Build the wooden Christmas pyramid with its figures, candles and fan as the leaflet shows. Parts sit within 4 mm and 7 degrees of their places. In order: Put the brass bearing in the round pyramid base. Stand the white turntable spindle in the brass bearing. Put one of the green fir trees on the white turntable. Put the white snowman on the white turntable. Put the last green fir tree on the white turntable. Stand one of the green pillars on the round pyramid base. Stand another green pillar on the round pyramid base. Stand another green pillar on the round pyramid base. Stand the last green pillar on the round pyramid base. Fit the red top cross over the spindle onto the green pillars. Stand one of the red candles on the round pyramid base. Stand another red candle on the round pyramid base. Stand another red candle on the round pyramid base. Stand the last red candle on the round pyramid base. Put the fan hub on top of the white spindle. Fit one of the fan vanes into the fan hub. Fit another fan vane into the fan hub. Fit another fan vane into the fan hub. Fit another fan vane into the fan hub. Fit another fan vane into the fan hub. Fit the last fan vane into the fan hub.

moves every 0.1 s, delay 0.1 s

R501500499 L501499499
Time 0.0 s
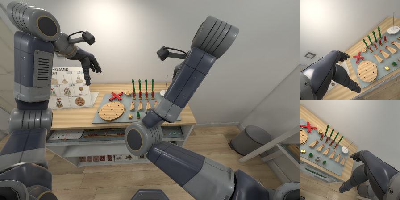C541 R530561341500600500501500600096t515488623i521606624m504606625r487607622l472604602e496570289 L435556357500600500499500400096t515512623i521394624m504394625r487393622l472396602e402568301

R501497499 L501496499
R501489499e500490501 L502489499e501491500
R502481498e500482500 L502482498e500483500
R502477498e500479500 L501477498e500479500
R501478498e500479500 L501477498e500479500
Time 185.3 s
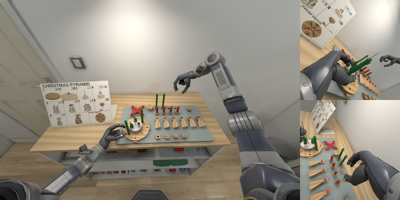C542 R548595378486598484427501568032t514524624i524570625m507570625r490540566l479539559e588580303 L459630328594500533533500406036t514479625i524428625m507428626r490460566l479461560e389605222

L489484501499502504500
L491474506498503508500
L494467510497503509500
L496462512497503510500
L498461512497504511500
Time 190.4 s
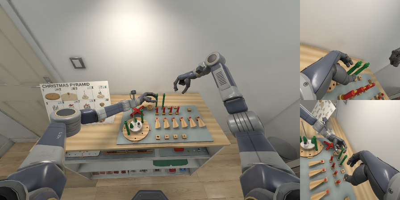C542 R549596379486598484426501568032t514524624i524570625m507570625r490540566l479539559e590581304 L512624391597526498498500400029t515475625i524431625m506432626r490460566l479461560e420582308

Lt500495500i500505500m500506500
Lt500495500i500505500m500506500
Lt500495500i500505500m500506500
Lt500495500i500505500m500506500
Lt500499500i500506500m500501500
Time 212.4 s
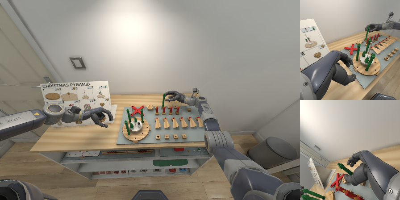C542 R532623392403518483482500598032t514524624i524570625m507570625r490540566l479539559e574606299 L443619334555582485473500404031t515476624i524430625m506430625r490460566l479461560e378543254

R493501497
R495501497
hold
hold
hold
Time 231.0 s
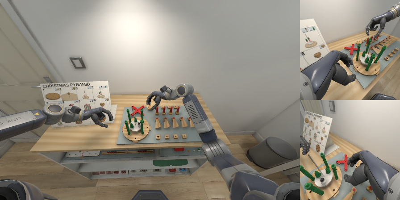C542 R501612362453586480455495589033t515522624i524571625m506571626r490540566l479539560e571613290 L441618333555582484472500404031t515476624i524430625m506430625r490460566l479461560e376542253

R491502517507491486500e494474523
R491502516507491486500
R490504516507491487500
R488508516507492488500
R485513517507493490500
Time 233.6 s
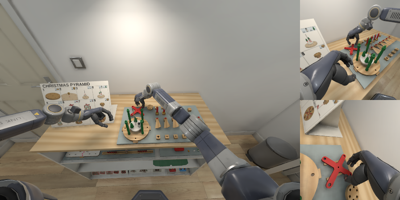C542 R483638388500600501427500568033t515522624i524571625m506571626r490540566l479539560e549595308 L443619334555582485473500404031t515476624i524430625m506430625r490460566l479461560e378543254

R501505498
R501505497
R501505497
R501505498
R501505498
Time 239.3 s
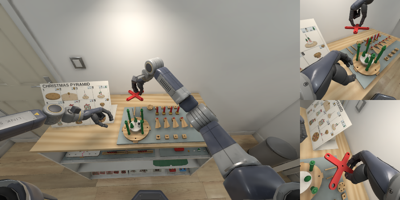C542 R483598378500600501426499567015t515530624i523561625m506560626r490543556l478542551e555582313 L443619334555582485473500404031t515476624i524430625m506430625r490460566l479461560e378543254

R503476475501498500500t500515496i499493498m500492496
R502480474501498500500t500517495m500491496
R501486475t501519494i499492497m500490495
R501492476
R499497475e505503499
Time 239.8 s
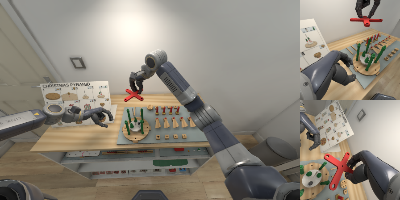C542 R484587363500600504424498565015t514530624i523560625m507560626r490543556l478542551e558582313 L443619334555582485473500404031t515476624i524430625m506430625r490460566l479461560e378543254

R498500474t501517495i499494498m499491496
R498502475t502519494i499493498m499490496
R499504477
R500506484t501516495i499494498m499491496
R501508492t501514496m499492496r500500499
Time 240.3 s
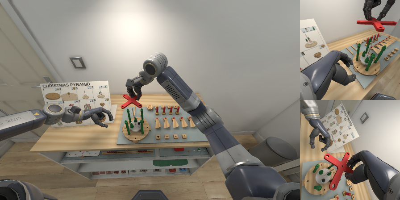C542 R481586350500600503424498565015t514530624i524560625m506560626r490543556l478542551e558584311 L441618333555582484472500404031t515476624i524430625m506430625r490460566l479461560e376542253

R502507496t501513496i499495498
R502505497m500493497
R501503497
hold
hold
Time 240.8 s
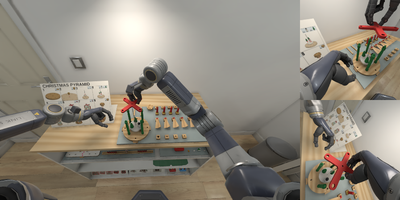C542 R483591349500600503424498565015t514530624i524560625m506560626r490543556l478542551e561588311 L443619335555582485473500404031t515476624i524430625m506430625r490460566l479461560e378543254

hold
hold
R501501499
R500503499
R500504498
R501504498
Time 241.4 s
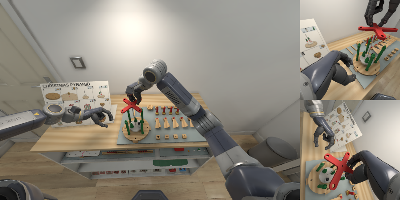C542 R480591348500600503424498565015t514530624i524560625m506560626r490543556l478542551e559587309 L441618333555582484472500404031t515476624i524430625m506430625r490460566l479461560e376542253

R501504499500501501500
R500504499
R500504499500501500500
R501504499
R501503498
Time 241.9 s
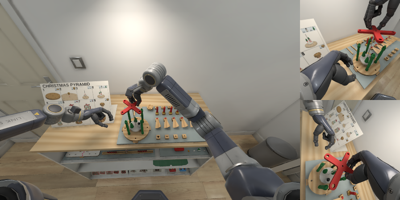C542 R480594348500600503425498566015t514530624i524560625m506560626r490543556l478542551e559589309 L441618333555582484472500404031t515476624i524430625m506430625r490460566l479461560e376542253

R501501498
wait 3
R501500499
hold
R502501499
R502503499
R501503499
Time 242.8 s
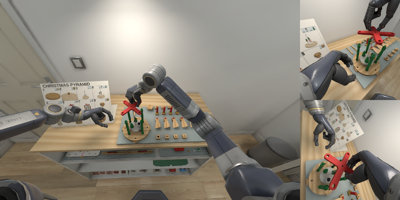C542 R480595348500600503425498566015t514530624i524560625m506560626r490543556l478542551e559590308 L441618333555582484472500404031t515476624i524430625m506430625r490460566l479461560e376542253

R501503499
R501504499
R502504499
R502504499
R502505499
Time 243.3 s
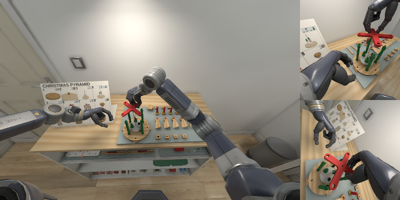C542 R480597348500600503425498566015t514530624i524560625m506560626r490543556l478542551e560592307 L441618333555582484472500404031t515476624i524430625m506430625r490460566l479461560e376542253

R502505499
R502505498
R502504498
R502505499
R502505499
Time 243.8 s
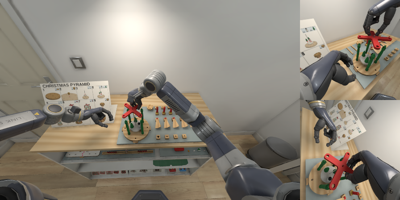C542 R481600348500600503425498566015t514530624i524560625m506560626r490543556l478542551e560594306 L441618333555582484472500404031t515476624i524430625m506430625r490460566l479461560e376542253

R503505498
R503504498
R502504498
R502504498
R501505499e503501499
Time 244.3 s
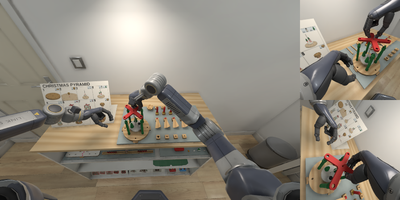C542 R481603347500600503425498566015t514530624i524560625m506560626r490543556l478542551e561596305 L441618333555582484472500404031t515476624i524430625m506430625r490460566l479461560e376542253

R501505499
R501505499
R501504499
R501503499t502514496
R501502499
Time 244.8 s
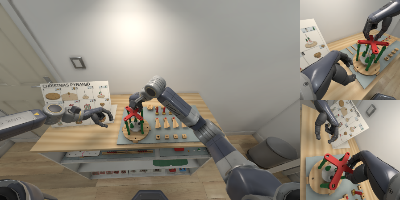C542 R481607347500600503425498566015t514530624i524560625m506560626r490543556l478542551e562598304 L441618333555582484472500404031t515476624i524430625m506430625r490460566l479461560e376542253

hold
hold
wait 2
R502499499
R502500499
R502501499
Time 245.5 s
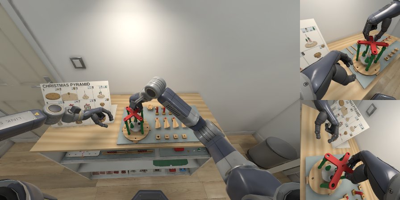C542 R482607347500600503425498566015t515530624i524561625m506560626r490543556l478542551e563598304 L441618333555582484472500404031t515476624i524430625m506430625r490460566l479461560e376542253

R502501499
R501502499
R501502498
R501502498
R502502499
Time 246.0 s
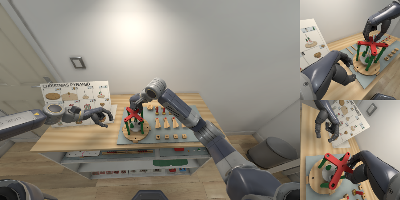C542 R482608347500600503425498566015t515530624i524561625m506560626r490543556l478542551e563599304 L441618333555582484472500404031t515476624i524430625m506430625r490460566l479461560e376542253

R501502499
R501502499
R501502499
R501502499
R501502499
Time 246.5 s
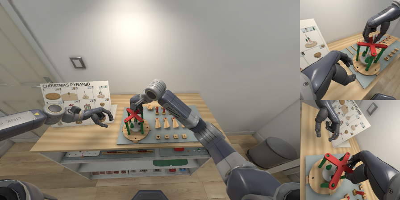C542 R482610347500600503425498566015t515530624i524561625m506560626r490543556l478542551e563600303 L441618333555582484472500404031t515476624i524430625m506430625r490460566l479461560e376542253

R501502499
R501502499
hold
Rt501515496m499492497
Rt501517495i499494498
Rt501518494i499493498m499491496
Rt501519494i499492498m500490496
Rt501510498i500496499m500495498
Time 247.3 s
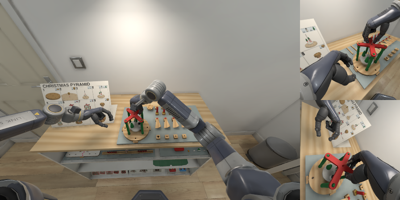C542 R482611348500600503425498566015t515530624i524561625m506560626r490543556l478542551e563600303 L441618334555582484472500404031t515476624i524430625m506430625r490460566l479461560e376542254

Rt500499500i500500499m500499500
Rt500498500i500502500m500502500
Rt500498500i500503500m500503500
Rt500497500i500504501m500504500
Rt500494500i500507500m500509500r500499502l500499501
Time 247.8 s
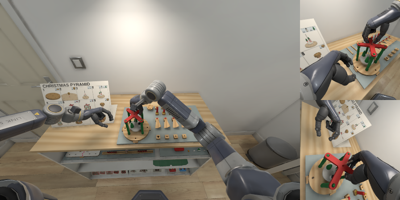C542 R482611348500600503425498566021t515527624i524564625m506563626r490543556l478542551e563601303 L441618334555582484472500404031t515476624i524430625m506430625r490460566l479461560e376542253

Rt500496500r501497503l501497503
Ri500504500r500498506l501498505
Ri500502500r500499504
Rl500500502
Rm500500499r500500502l500500502
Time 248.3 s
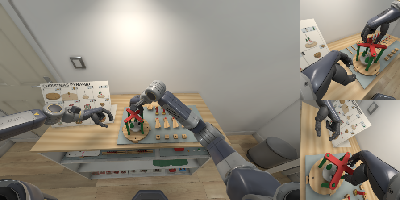C542 R482611348500600503425498566032t515523624i524570625m506571626r490540562l479539556e563601303 L441618333555582484472500404031t515476624i524430625m506430625r490460566l479461560e376542253

Rr500500502
Rr500500502
Rr500500502l500500502
Rr500500502
R502498499r500500502
R502494499
R502489500r500500501l501500501
R502485501
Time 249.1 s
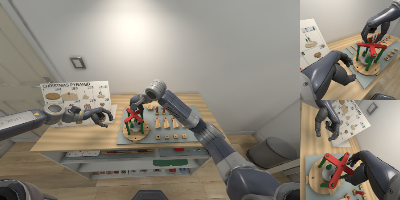C542 R482610348500600503425498566032t515523624i524570625m506571625r490540566l478539559e563600303 L441618333555582484472500404031t515476624i524430625m506430625r490460566l479461560e376542253

R508484505499501501500
R516486509497503502500
R525489515496505504500
R532492520494506505500
R538496521493507505500e518498497
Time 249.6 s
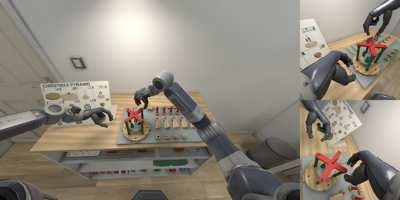C542 R490603353496600498429498570032t515523624i524570625m506571625r490540566l479539560e565597304 L441618333555582484472500404031t515476624i524430625m506430625r490460566l479461560e376542253

R541498519494508506500
R542501517495509505500
R543505514496509505500
R543508512497509505500
R543509511498510504500
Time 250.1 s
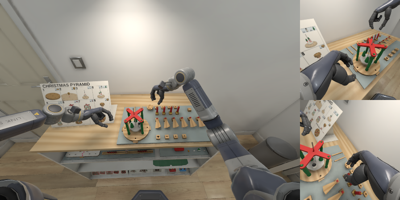C542 R516605365483598489442499582032t515523624i524570625m506571625r490540566l479539560e579601300 L443619334555582485473500404031t515476624i524430625m506430625r490460566l479461560e378543254

R543509511498510504500
R544509511497509504500e516504488
R544510511497509504500
R543511511498509504500
R539512510498508504500
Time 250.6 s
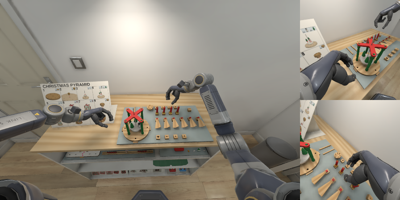C541 R539609371473595488459499591032t515523624i524570625m506571625r490540566l479539560e586603292 L442617334555582484472500404031t515476624i524430625m506430625r490460566l479461560e377541254

R533513507498507503500
R526514505499505502500
R522514504500503501500
R517515503500502501500
R510517502
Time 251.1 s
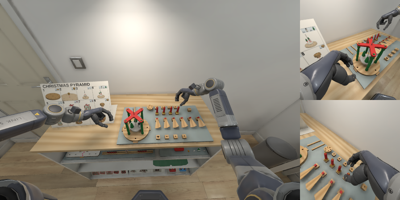C541 R553616374468594489467500594032t515523624i524570625m506571625r490540566l479539560e588605289 L442617334555582484472500404031t515476624i524430625m506430625r490460566l479461560e377541254

R505515501
R502511500
R500506499
hold
R500500499
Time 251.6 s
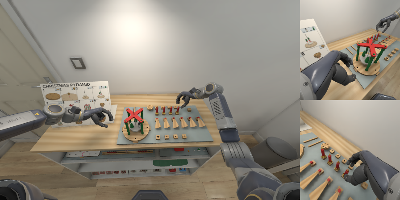C542 R553623376468594489467500594032t515523624i524570625m506571625r490540566l479539560e586609288 L440618335555582484472500404031t515476624i524430625m506430625r490460566l479461560e375542255

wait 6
R499500499
hold
hold
R501499499
hold
R501501499
R501505499
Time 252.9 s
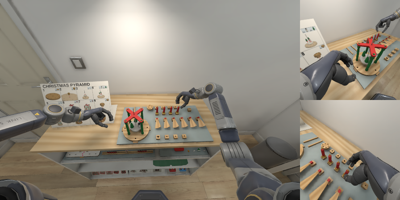C541 R554623375468594489467500594032t515523624i524570625m506571625r490540566l479539560e588608287 L442617334555582484472500404031t515476624i524430625m506430625r490460566l479461560e377541254

R500508499e502501499
R500510500
R501509500
R501509499
R501509500
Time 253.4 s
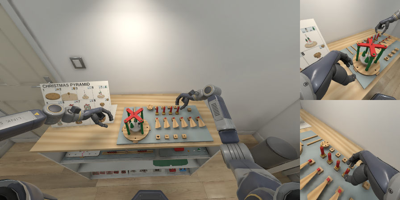C542 R553628375468594489467500594032t515523624i524570625m506571625r490540566l479539560e587610285 L441618333555582484472500404031t515476624i524430625m506430625r490460566l479461560e376542253

R501508500
R500506499
R500505499
hold
hold
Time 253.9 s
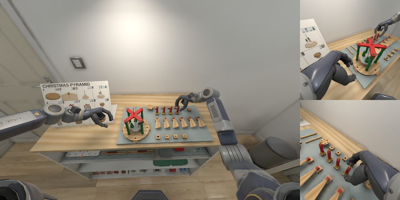C542 R553632375468594489467500594032t515523624i524570625m506571625r490540566l479539560e586611284 L441618333555582484472500404031t515476624i524430625m506430625r490460566l479461560e376542253

hold
Rt500505500i500496500m500496500
hold
Rt500505500i500496500m500496500
Rt500504500i500496500m500496500
Rt500504500i500496500m500496500
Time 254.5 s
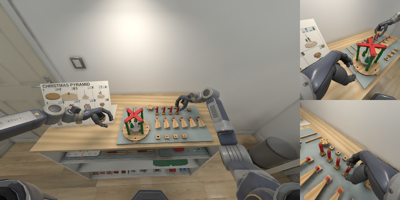C542 R553633375468594489467500594024t515528624i524566625m506567625r490540566l479539560e586611284 L441618333555582484472500404031t515476624i524430625m506430625r490460566l479461560e376542253

Rt500504500i500496500m500496500
Rt500504500i500495500m500496500
Rt500504500i500496500m500496500
Rt500504500i500495500m500496500
Rt500504500i500495500m500496500
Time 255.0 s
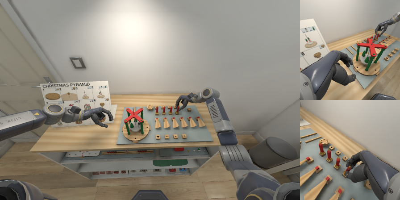C542 R553633375468594489467500594010t515534624i524559625m506560625r490540566l479539560e586611284 L441618333555582484472500404031t515476624i524430625m506430625r490460566l479461560e376542253

Rt500501500i500495500m500496500
Rt500503499i499499500m500499500
R500500498t501510496i499497498m500497498r500500498l500500498
Rt502517494i498494497m500495497r500500497l500500497
Rt502517494i498492497m500493497
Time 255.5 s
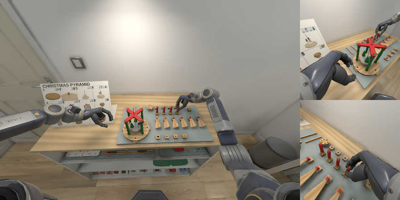C542 R553633375468594489467500594007t515536624i524557626m506558625r490540566l479539559e586611284 L441618333555582484472500404031t515476624i524430625m506430625r490460566l479461560e376542253

Rm499492496r500500497l501500497
Rr500500497
Rl501501498
Rr500500497l500500498
R501498499
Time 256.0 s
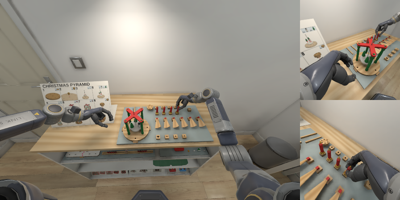C542 R553633375468594489467500594005t515537624i523556625m505558625r490540561l480539555e586611284 L441618333555582484472500404031t515476624i524430625m506430625r490460566l479461560e376542253

R500497499r500501497l500500498
R500495499
R500494499
R500493499r500501498l500501499
R500493499
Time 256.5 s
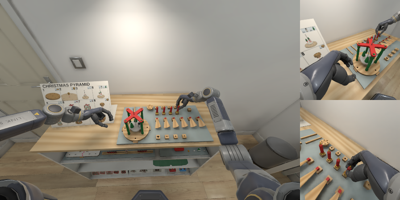C542 R555632377468594489467500594005t515537624i523556625m505558625r490541558l479540553e588612286 L443619335555582485473500404031t515476624i524430625m506430625r490460566l479461560e378543254

R500494499
R501495499
R501496499t501514495r499501499l500501499
hold
hold
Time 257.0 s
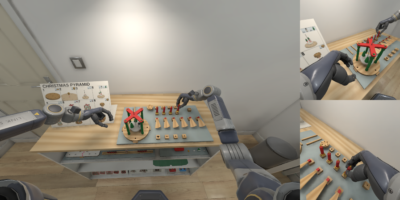C542 R553628375468594489467500594005t515538624i523556625m505558625r490542556l479541551e586610285 L441618333555582484472500404031t515476624i524430625m506430625r490460566l479461560e376542253

hold
R500494497
R499488494500501500500
R497483490
R493482485500502500500
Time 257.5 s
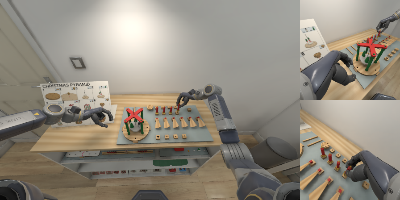C542 R554626375468594489467500594005t515538624i523556625m505558625r490542556l478541551e589611287 L443619335555582485473500404031t515476624i524430625m506430625r490460566l479461560e378543254

R486486477500504500500
R480492471499506500500
R476496470499506500500
R474496472500506500500e494513487
R471498476501505499500
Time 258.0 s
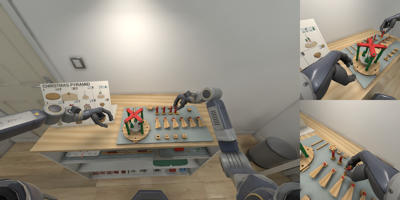C542 R542619361467594492477500597005t515538624i523556625m505558625r490542556l478541551e585616280 L441618333555582484472500404031t515476624i524430625m506430625r490460566l479461560e376542253

R468499480501505499500
R465501482501505499500
R464502484502504499500
R465501484502504500500
R465500484501504500500
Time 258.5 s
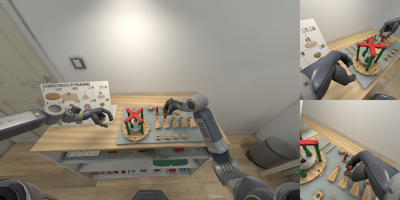C542 R523620351468595498486497599005t515538624i523556625m505558625r490542556l478541551e579622276 L441618334555582484472500404031t515476624i524430625m506430625r490460566l479461560e376542254

R465501484501505499500
R465502485502505499500e488501506
R468503488502503500500
R473505492501502500500t500514495r500501500
R477508494
